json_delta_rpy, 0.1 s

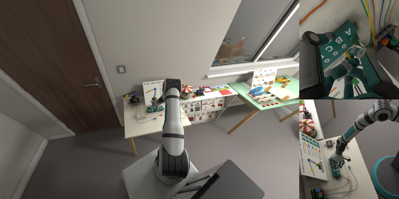R 653 -292 78, 51 21 -84, 85 -29 44, 47, tips 0 -61 146, 10 -6 147, -12 -18 92, -9 8 147, 14 5 119. Base. Camera 12 142 966, 60 -37 -71, -52 -86 0

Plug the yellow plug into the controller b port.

{"arm": {"position": {"x": 0.5, "y": -0.1, "z": -0.5}, "grip": 0.20}}
